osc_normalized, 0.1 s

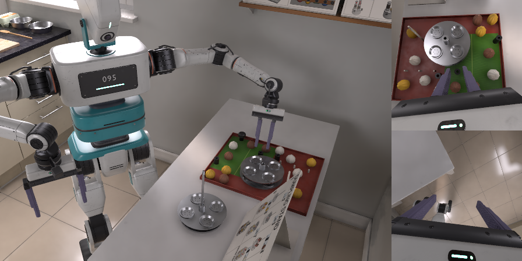R 409 -251 938, 0 0 -100, 1 -100 0, 128. L 319 576 851, 30 -30 -91, -70 -71 0, 38. Base. Camera 1292 -236 1758, -74 37 -56, 44 90 2

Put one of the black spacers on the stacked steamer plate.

[0.000, 0.000, 0.000, 0.000, 0.000, 0.000, -1.00, 0.005, -0.004, -0.061, 0.000, 0.000, 0.000, 0.36, 0.000, 0.000, 0.000]
